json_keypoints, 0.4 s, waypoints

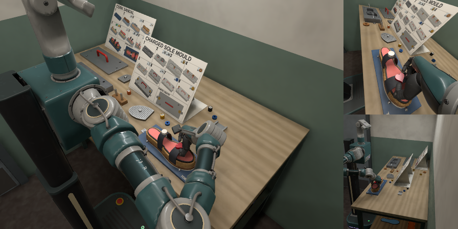R 290 -230 77, -27 25 -93, 68 73 0, 23, tips 16 20 106, 16 73 108, 6 43 74, -10 41 64, -22 40 58. Base. Camera -135 -616 772, 52 52 -68, 70 -71 -1
{"arm": {"points": [322.2, -260.5, 188.2, 275.4, -245.9, 76.6, 304.8, -214.5, 76.7], "thumb": [16.3, 20.3, 106.5], "index": [16.5, 73.1, 107.7], "middle": [6.5, 43.5, 73.6], "ring": [-10.0, 41.4, 64.1], "little": [-22.2, 40.4, 57.6]}, "base": [0.0, 0.0, 0.000]}

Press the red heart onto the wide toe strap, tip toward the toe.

{"arm": {"points": [322.3, -261.0, 201.9, 275.5, -246.4, 90.2, 304.9, -215.0, 90.3], "thumb": [16.3, 20.1, 106.5], "index": [16.5, 73.7, 108.5], "middle": [6.5, 43.1, 73.6], "ring": [-10.0, 40.4, 65.3], "little": [-21.1, 39.9, 58.7]}, "base": [0.1, 0.1, 0.000]}
